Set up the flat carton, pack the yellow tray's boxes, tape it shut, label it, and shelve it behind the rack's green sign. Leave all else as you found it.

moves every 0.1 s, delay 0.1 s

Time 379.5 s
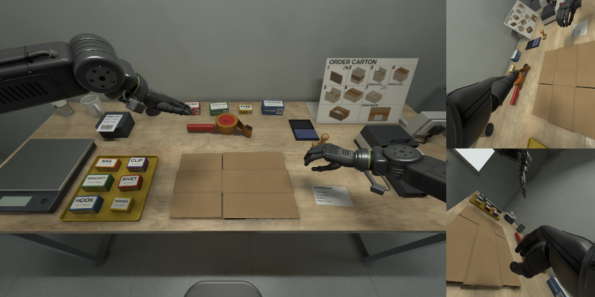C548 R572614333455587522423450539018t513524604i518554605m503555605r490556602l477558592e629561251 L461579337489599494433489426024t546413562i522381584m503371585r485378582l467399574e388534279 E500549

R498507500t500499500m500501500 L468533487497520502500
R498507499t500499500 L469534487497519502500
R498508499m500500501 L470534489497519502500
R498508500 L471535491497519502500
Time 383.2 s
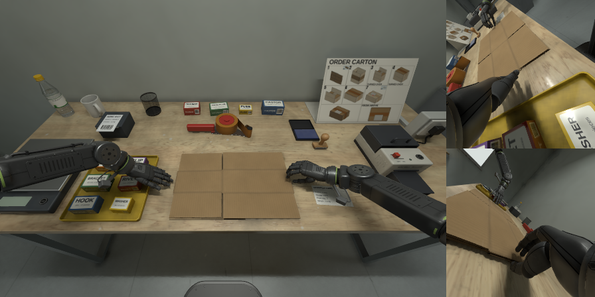C548 R566643338455587522423450539019t513523604i518556605m503555606r490556602l477558592e620584258 L431645330480598495404479480024t546413562i522381584m503371585r485378582l467399574e384560275 E500549

R494501499 Le502499503
R493500499 L501501499
R494500499t500498501e497507498 Lm501499499
R495500499t500498501
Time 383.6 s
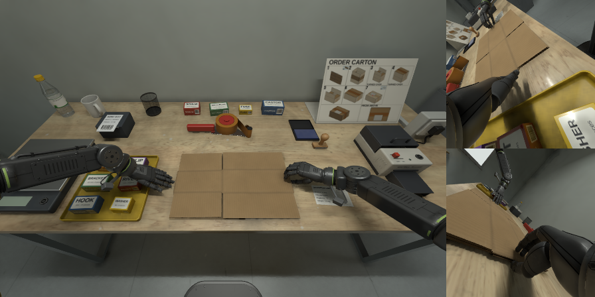C548 R565644339455587522423450539018t512525604i518556605m503555606r490556602l477558592e620585258 L432646330480598495404479480024t546413562i522381584m503370585r485378582l467399574e385560276 E500549

hold
Rt501498501 Lm501500500
Rt502498501 Lm501501500
Lm501501501
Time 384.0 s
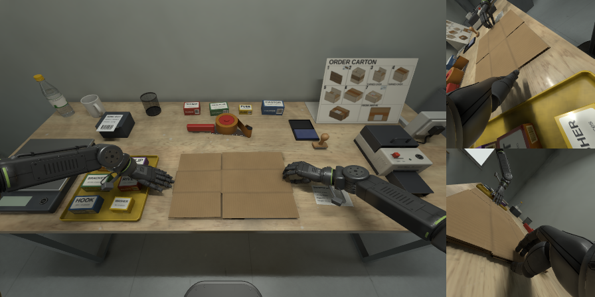C548 R564643339455587522423450539019t511524604i518556605m503555606r490556602l477558592e619586258 L432646330480598495404479480024t546413562i522381584m503370585r485378582l467399574e385560276 E500549

R499501499 Lm501500499
Lm501502501
hold
Rt503498500
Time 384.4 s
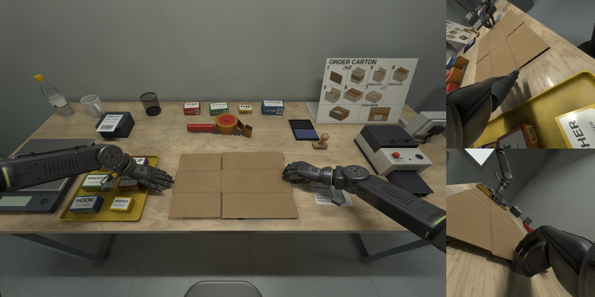C548 R564643339455587522423450539019t511524605i518556605m503555606r490556602l477558592e619586257 L432646330480598495404479480024t546413562i522381584m504371584r485378582l467398574e385560276 E500549

Lm500502502
Rt503497500 Lm500503503
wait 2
R499501499t503497501 L499501499m500501502
L500501499
R499501499 L500502499m500500501
R498501499 Lm500502503
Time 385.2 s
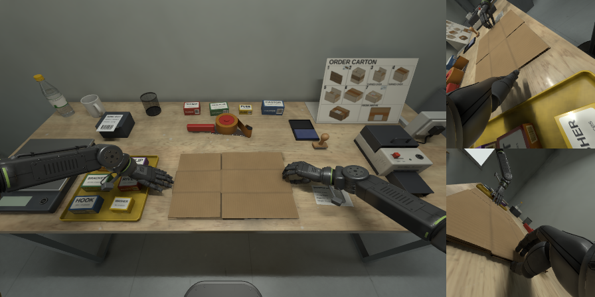C548 R564643339455587522423450539019t513524604i518556605m503555606r490556602l477558592e619586258 L432646330480598495404479480023t546413562i522381584m504372586r485378582l466398573e385560276 E500549

R498500500 Li500499499
R498498500 Lm500501502
R498497500 Li500498498m500500501l501500500
R498496499
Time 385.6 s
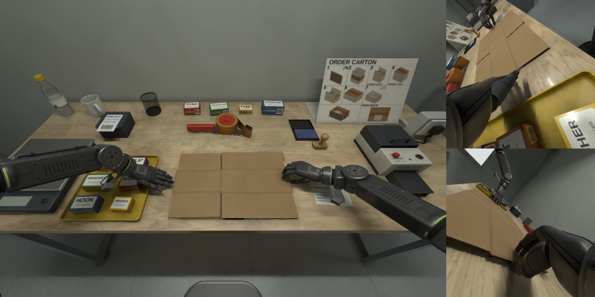C548 R563643339455587522423450539021t513521605i518556605m503555606r490556602l477558592e619586258 L432646330481598496404480479024t546413562i523380583m504372587r485378582l467398573e385560276 E500549

R498494499 L500501499
R498493499t502502500 Li500499499m499500500l500500499
R498491499 Ll499500500
R497490499t501505499
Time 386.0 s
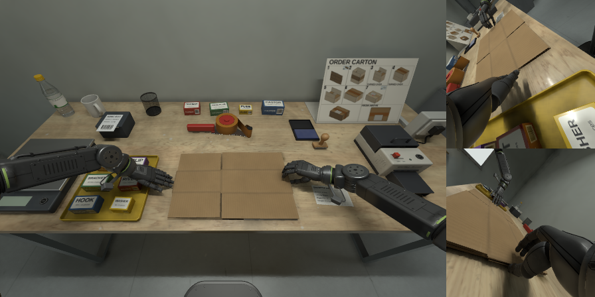C548 R563641339455587522423450539024t514519605i518556605m503555606r490556602l477558592e620585257 L432646330481598496404480479025t546413562i523379581m504372587r485378582l468400576e385560276 E500549

R497489499t500506499 Lm499500499
R497489499t500507499
R496488499
R496487499t502508499 Lm500499498
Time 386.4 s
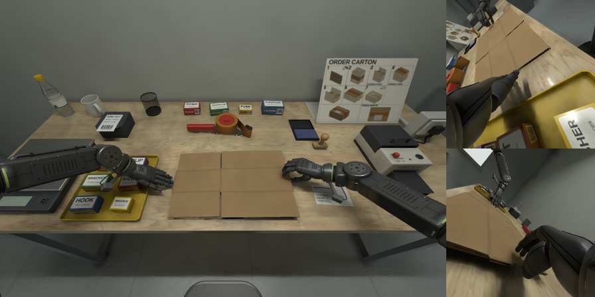C548 R562637339455587522423450539023t512520605i518556605m503555606r490556602l477558592e621583257 L432646330481598496404480479024t546413562i523379581m503373588r485378582l467399575e384560276 E500549

R495488499t502508499 Lm500498497
R496491499t503509498
R496494499t504510498 Lm500498496
Lm500498496
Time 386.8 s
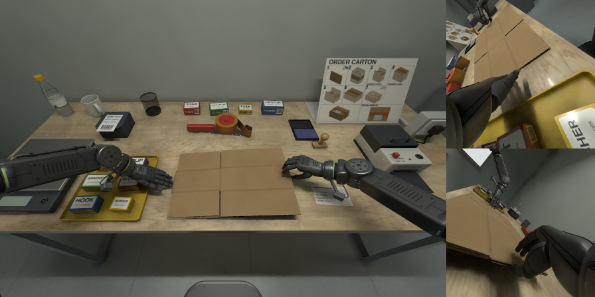C548 R561634339456587522422450539023t510520605i518556605m503555606r490556602l477558592e622581257 L432646330481598496404480479024t546413562i523379581m504373588r485378582l467399575e384560276 E500549

Rt505511498 Lm500498495
Lm500497494
Rt506512498 Lm500497494
Lm500498495
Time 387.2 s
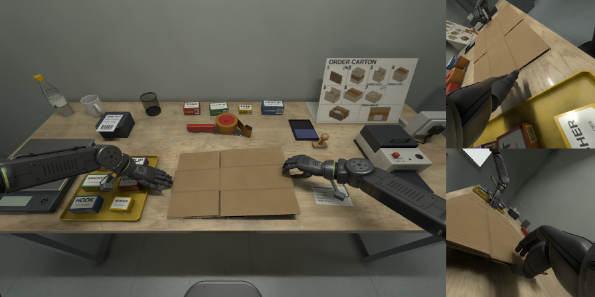C548 R561634339456587522422450539021t511521605i518556605m503555606r490556602l477558592e622581257 L432646330481598495404480479024t546413562i523379581m503373586r485378582l467399575e384560276 E500549

Rt506512497 Lm501496494
Rt506511497 L501500499500500501500m501495494
R497500499t506511497 Lm501496495
Lm501494495
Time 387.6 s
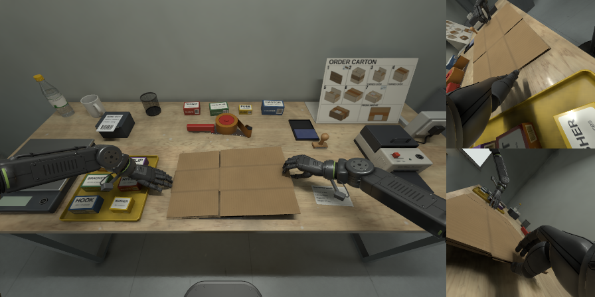C548 R561634339456587522422450539019t512523604i518556605m503555606r490556602l477558592e622581257 L432646330480598496404480479023t546413562i523379581m503374586r485378582l467399575e384560276 E500549

R496500499t507510498
R496500499
R495501499 Lm502495495
R495501499 Lm502495495
Lm502494494
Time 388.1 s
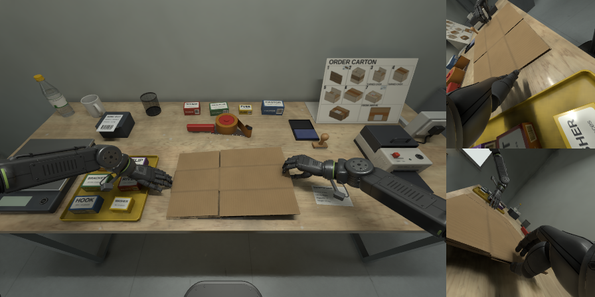C548 R561634339456587522422450539021t512522605i518556605m503555606r490556602l477558592e622581257 L431646330480598496404480479023t546413562i523379581m503374587r485378582l467399575e384560275 E500549

R495500499
Rt506512497 Lm502494494
Lm502494495
Rt506513497
Rt507513497 Lm503494493
Rt507514497 Lm503492489
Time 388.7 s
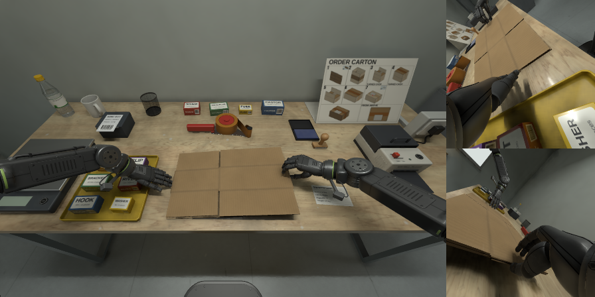C548 R561634339456587522422450539021t512522605i518556605m503555606r490556602l477558592e622581257 L431646331481598496404480478023t546413562i523379581m503374590r485378582l467399575e384560275 E500549

Lm503490486
Lm503491488
Rt507515497 Lm503491488
R497500499 Lm503491488
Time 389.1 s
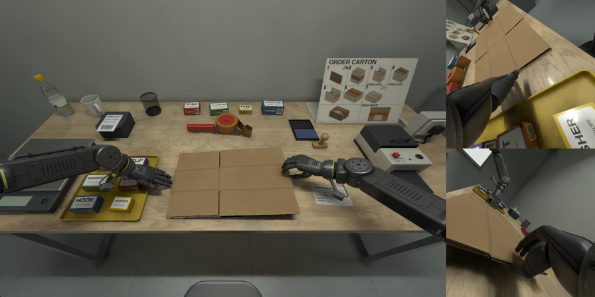C548 R561634339456587522422451539022t512521605i518556605m503555606r490556602l477558592e622581257 L431646330481598496404481478024t546413562i523379581m503373589r485378582l467399575e384560275 E500549

R498500499t507516496 Lm503491487
R500500499t507516496
R501501499 Lm503491487
R501504499
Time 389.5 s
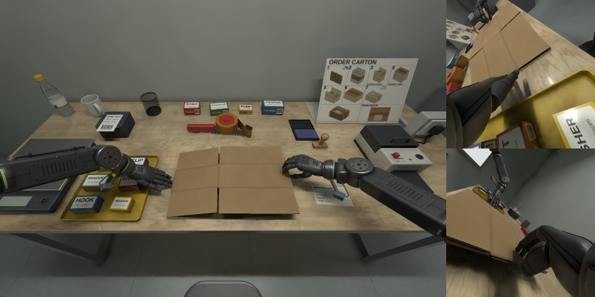C548 R562634339456587522422450539017t513526604i518556605m503555606r490556602l477558592e622581257 L431646330481598496404480478024t546413562i523379581m504372587r485378582l467399575e384560275 E500549

R501509499 Lm503492487
R501517499t505510497 Lm503492487
R501522499t505509497 Lm503492486
R502520499t505508497
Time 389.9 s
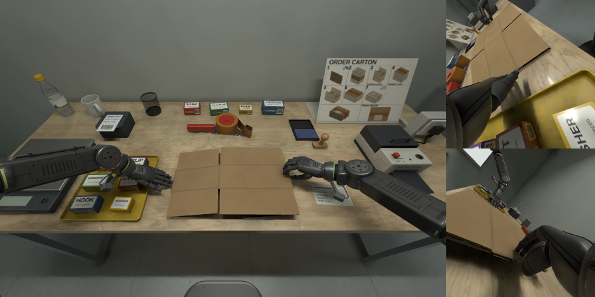C548 R563638339456587522423450539015t514527604i518556605m503555606r490556602l477558592e621584257 L431646330481598496404480478024t546413562i523379581m504372587r485378582l467399575e384560275 E500549

R503513499t504507498 L502500499m503492486
R507507498 L501498499m503494490
R510502497t503506498 L500496499m503492486
R512498497t503505499 L500492500m502495490
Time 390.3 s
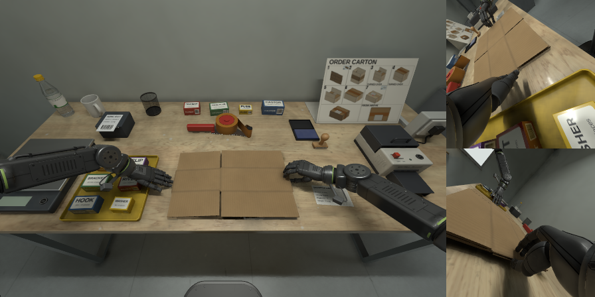C548 R565642338455587522423450539014t516529603i518556605m503555606r490556602l477558592e620586256 L431646330480598495404480479026t546413562i523379581m505369584r485378582l467399575e384560275 E500549

R513491495t501502499 L502487499m501496490
R512479491t500500501 L506478499m500497493
R511470487t497494501 L509472498m498503503
R508467486t496493502 L509471498m498503506
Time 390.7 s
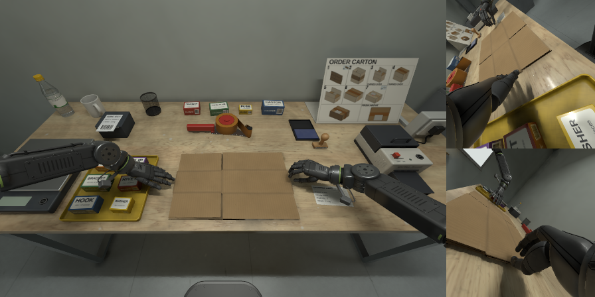C548 R569636336455587522423450539013t516530603i518556605m503555606r490556602l477558592e623581253 L433640330480598495404479479028t546413562i523379581m506365576r485378582l467399575e384558274 E500549

R505472488t496494501 L508476498m498504507e499489500
R502482492
Rt499498500 L502493499m499503504
hold
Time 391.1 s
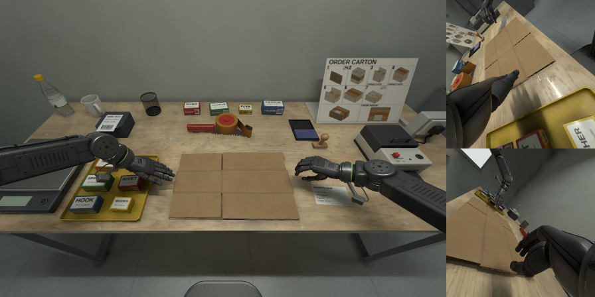C548 R570629334456587522423450539019t513524604i518556605m503555606r490556602l477558592e626576251 L435634330480598496404479479026t546413562i523379581m504370583r485378582l467399575e383555274 E500549

hold
Lm500501501
hold
B494500500
B480500500
